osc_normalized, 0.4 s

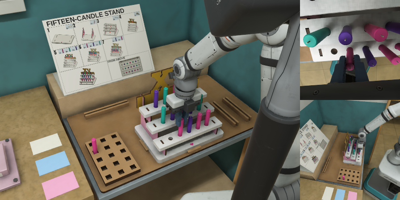R 404 159 936, 0 0 -100, 40 -92 0, 14. Base. Camera -337 339 1609, 79 -7 -61, -8 -100 1

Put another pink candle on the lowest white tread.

[-0.001, -0.001, -0.032, 0.000, 0.000, 0.000, 0.99, 0.000, 0.000, 0.000]
